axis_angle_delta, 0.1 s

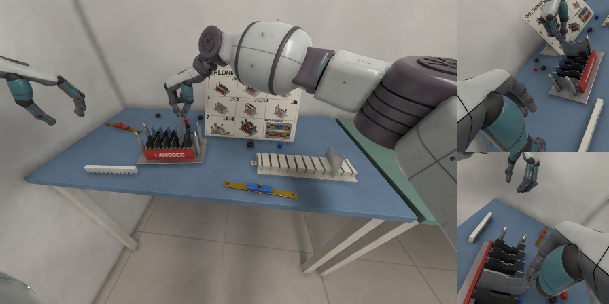R 686 393 162, -7 12 -99, -13 98 12, 0, tips 21 51 152, 25 66 154, 9 55 78. L 470 661 206, 0 0 -100, -97 26 0, 50, tips 22 -23 153, 30 -93 154, 6 -93 154. Camera 255 31 423, 71 28 -65, 37 -93 0

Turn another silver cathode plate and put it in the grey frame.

right position: 0.0 0.1 -0.2; thumb: 0.9 3.0 -1.4; index: 0.6 -3.0 -1.6; middle: 0.0 -0.1 0.1
left position: 0.0 0.0 0.0; gripper: 5.0; thumb: 0.0 0.0 0.0; index: 0.0 0.1 0.0; middle: 0.0 0.0 0.0
